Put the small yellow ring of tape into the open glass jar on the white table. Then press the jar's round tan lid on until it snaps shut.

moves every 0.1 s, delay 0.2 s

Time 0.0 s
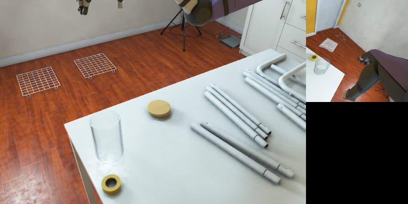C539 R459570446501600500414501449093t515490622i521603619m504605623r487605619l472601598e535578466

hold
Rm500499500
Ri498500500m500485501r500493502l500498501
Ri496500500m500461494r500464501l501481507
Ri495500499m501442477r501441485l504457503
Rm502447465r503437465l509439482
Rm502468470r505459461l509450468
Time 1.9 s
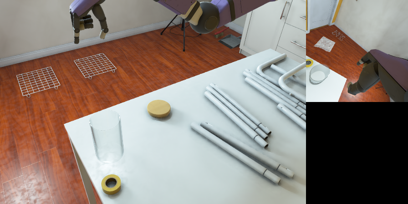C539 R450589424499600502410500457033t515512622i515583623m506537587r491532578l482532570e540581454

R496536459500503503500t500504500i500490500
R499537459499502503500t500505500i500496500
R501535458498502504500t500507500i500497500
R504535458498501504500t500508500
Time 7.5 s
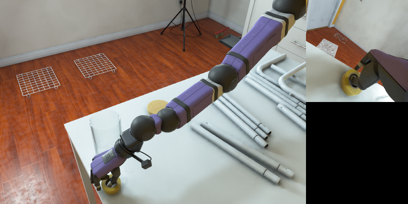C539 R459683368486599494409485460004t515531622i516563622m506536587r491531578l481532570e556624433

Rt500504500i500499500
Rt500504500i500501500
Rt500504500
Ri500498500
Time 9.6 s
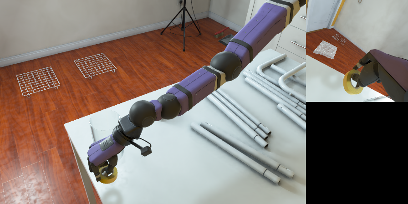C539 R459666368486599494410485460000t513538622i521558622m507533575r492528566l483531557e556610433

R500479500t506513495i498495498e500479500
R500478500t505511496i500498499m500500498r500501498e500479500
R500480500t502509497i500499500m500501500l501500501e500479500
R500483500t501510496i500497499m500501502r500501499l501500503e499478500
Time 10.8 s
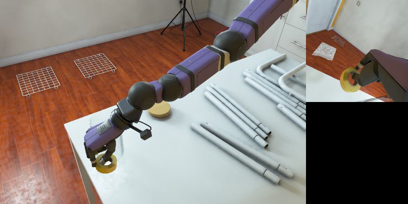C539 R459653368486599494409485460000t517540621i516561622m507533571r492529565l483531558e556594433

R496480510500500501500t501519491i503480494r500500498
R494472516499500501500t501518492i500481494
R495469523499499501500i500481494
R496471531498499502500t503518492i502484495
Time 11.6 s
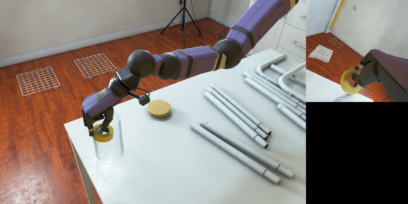C539 R456635387481598490411479459000t516538622i516560622m507533570r492529564l483531556e559609446

R501498531499499502500
R501500524t501515494i501490498l500500501
R501500516500500501500t502518492i502487496
R500500508t502519492i502486496
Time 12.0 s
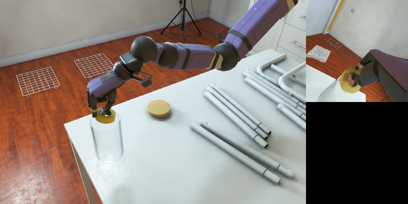C539 R457633401478597489412476459000t516538622i516560622m507533570r492529564l483531556e561617456

hold
Rt503523489i504479493
Rt503527486i505473490
R500502499t503526486
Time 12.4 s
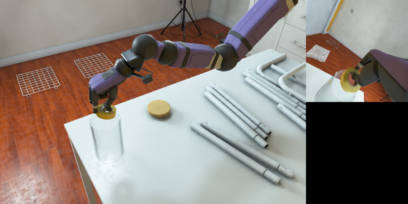C539 R457633403478597489412475459000t517540622i516562622m507533570r492529564l483531557e562618457

R500510498
R500518498500499500500t504525487i504474490
R501526499t504524488i505475491l501500500
R500528501t503523489i504476492
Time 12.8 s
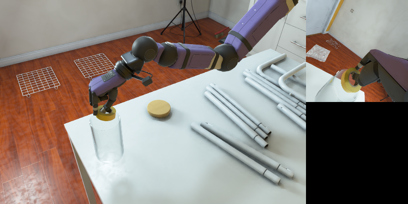C539 R457637402478597489413475458000t516540621i516561622m507533570r492529564l483531557e562618457

R500527500t503523489i504477492
R499522500t503521489i504478492
R500517500t503520490i501480493
R501513500t504519492i499481494
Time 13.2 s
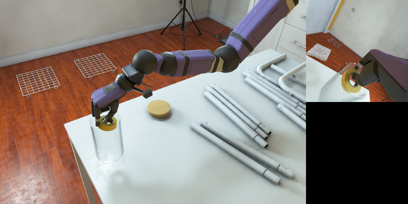C539 R457648403478597489413475458000t515540622i520561622m507533570r492529564l483531556e564620458

Rt506524488i502476491
Rt507531483i506469487
Rt505528484i504473489
Rt504524487i502477491
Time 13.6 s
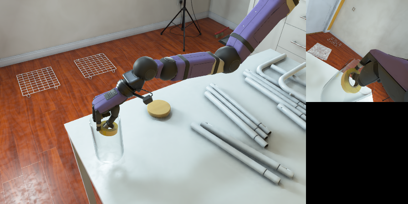C539 R457652403478597489413475458000t516539622i518561622m507533570r492529564l483531556e565621459

R500500500t503516493i502485496
Rt501503499i501496499r500500499
Rt500499500i501500500r500500501
Rt500498500i501502500r499500500
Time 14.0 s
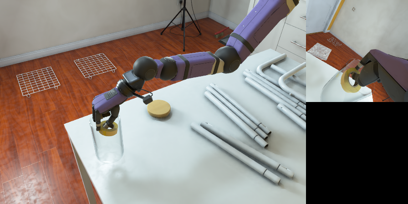C539 R457652403478597489413475458000t516539622i517561622m507533570r492529564l483531556e565621459

Rt500497500i500503501r499500500
Rt500494500i500505501m500500502r500500501l500500502
Rt499491499i498507500m500501508r500501507l500500506
Rt499493500i498503500m499501511r500501506l500499507
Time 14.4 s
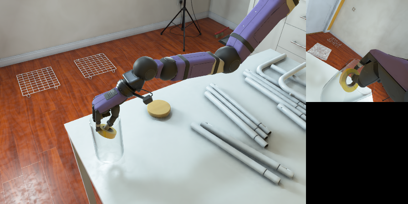C539 R457652403478597489413475458000t516535622i517565623m507533570r492529565l483531557e565621459

Rm499502511l500501507
Rm499503508r499501503l500501504
Rm500501503r499501503l500501503
Rm500501503r499501503l500501502
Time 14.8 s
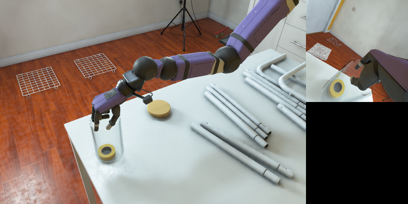C539 R457652403478597489413475458008t515528622i516568623m506535583r492530572l482531564e565621459

Rm500501502r500501503l500501502
Rm500501503r500501503l500501502
Rl500501502
R500497500r500500502l500501504
R499486500
R499472500r500500501l500500503
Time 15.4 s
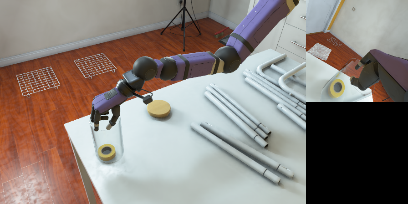C539 R457651403478597489413475458009t515528622i516567623m506536587r491531577l482532568e565621459

R499458500l500500501
R502454503500501501500l500500501
R507458511499502502500
R515471521498503504500
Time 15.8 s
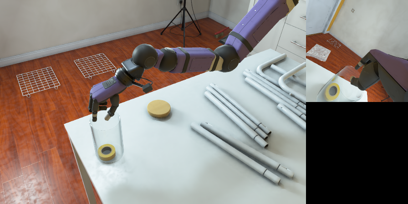C539 R457636403477597489413474459009t515528622i516567623m506536587r491531578l482532570e562619458

R523488533497504507500
R529500540497505508500
R533505543497506508500
R534503542496506508500
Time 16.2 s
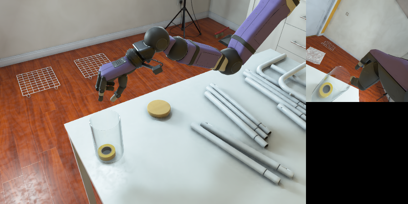C539 R465628415468594487413465465009t515528622i516567623m506536587r491531578l482532570e572628464

R536502540497505507500
R537505539498504504500
R535512534498503499500
R532520530499502493500
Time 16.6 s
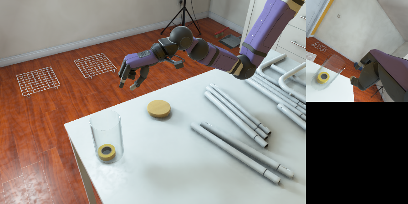C539 R480629432458589485415455473009t515528622i516567623m506536587r491531578l482532570e591639474

R524528524501501489500
R518533520503501486500
R516537520504502484500
R516539523505503483500
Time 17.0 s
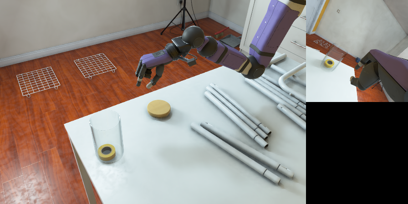C539 R492640443470594487409467475009t515528622i516567623m506536587r491531578l482532570e600642480

R516540526505504484500
R514538524505505485500
R512533518504504489500
R508525512503503493500
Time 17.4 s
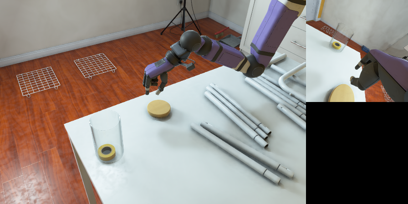C539 R500656454492600495403491479009t515528622i516567623m506536587r491531578l482532570e602642483

R506520509502502496500
R504515507502501498500
R504510506502501499500
R504508506502501499500
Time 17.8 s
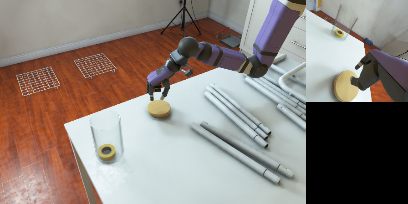C539 R503666458499600497402499482009t515528622i516567623m506536587r491531578l482532570e606643483

R503506505502501500500
R502504504
R501502503
hold
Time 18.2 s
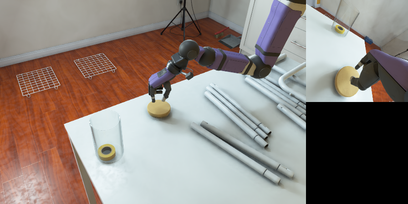C539 R504668459500600500402500483009t515528622i516567623m506536587r491531578l482532570e608643483

hold
hold
Ri499501500
Rt500490502i499514500m499506507r500501502
Rt499468502i499538494m498525520r498511518l499503508
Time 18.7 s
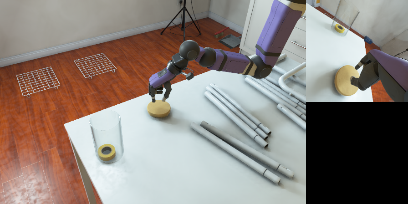C539 R504668460500600500401500483009t515528622i515568623m506536587r491531578l482532570e608643483

Rt499448493i502555482m497565527r495547536l493526529
Rt499447483i503548477m498582512r495580528l488565527
Rt498464482i505527483m500570497r495585507l487583502
Rt500482486i505512489m501537489r501556491l492568480
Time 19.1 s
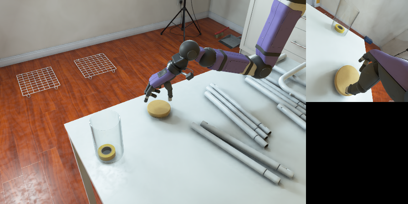C539 R504668460500600500402500483093t514481619i516619610m503591616r487570613l476555598e608643483

Rt502492492m501516492l497535477
Rt502497496r502512491l500511488
Rl500504495
R500502499t500505503i500494505m500494505r500496504l502497504
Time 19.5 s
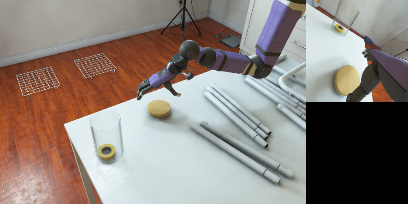C539 R504668460500600500402500483093t515463605i521630599m504631604r487627604l468622579e608643483

R500508499t500509509i500488511m500488511r500489510l504491511
R500515500t500512510m500488510
R500521500t500512508i500489509m500488509r500490508l502490510
R500523500t500506503i500494504m500494504r500495504l501495505
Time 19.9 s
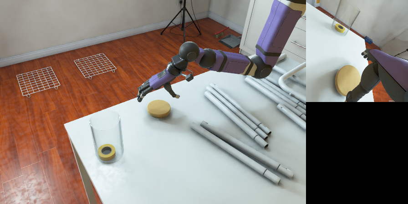C539 R504672460500600500402500483093t515471612i521621608m504622612r487622609l471616587e609643483

R500520499i500495504m500496503r500496503
R500516500r500498501l500499501
R499511500t500501500
R500508500t500502500
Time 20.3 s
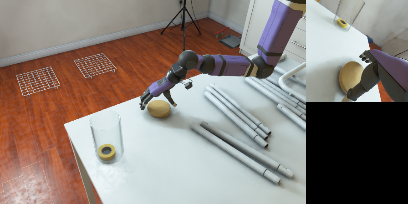C539 R504680460500600500402500483093t515478617i521614613m504615617r487616613l472611592e611644483

R500504500t500501500i500498500m500499500
Rt500499500i500499500
Rt500501500
hold
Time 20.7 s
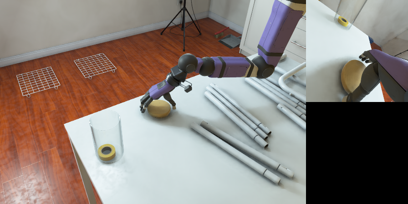C539 R504682460500600500402500483093t515479616i521613613m504614617r487615614l471611592e611644483

Rt500504502i500495503m500495503r500495503l500495504
Rt500512505i500489506m500489506r500488506l500490507
Ri500489506l500490507
Ri500489505m500490503r500489503l501489506
Rt500499500i500491503m500490501r500493501l501492504
Rt500491496i500502499m500495500r500495500
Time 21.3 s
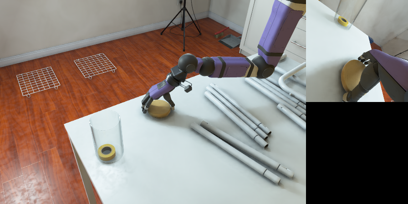C539 R504682460500600500402500483093t515489621i521603619m504604622r488604619l471601599e611644483

Rm500495500r500495500
Rt500512502i500495501r500496500
Rt501534505i500483504m500492501
Rt502550502i500473504m500488501
